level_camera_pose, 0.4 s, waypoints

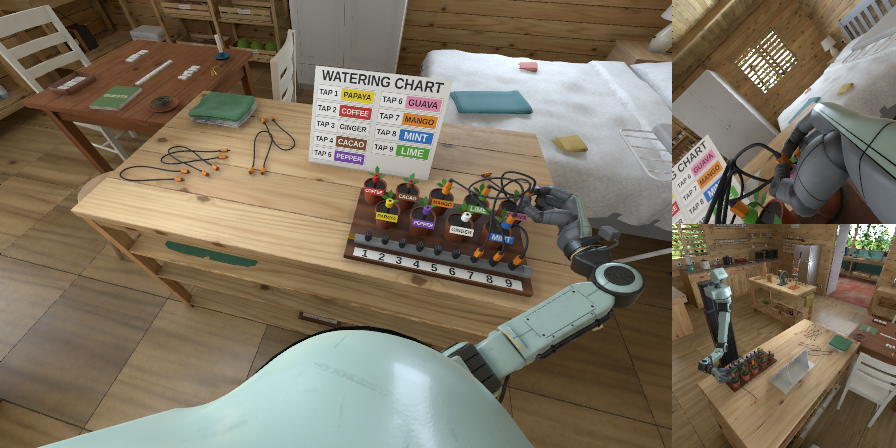R 479 500 478, -65 17 74, 75 -3 66, 1, tips 24 41 128, 25 67 131, 8 54 75, -14 52 67. Base. Camera 1455, 0 79 61, 100 0 0
R620625370435517574575497566001t500500500i500500500m500500500r500500500 B500500500

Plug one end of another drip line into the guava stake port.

R620628370435517574575497566000t500515494i502485492
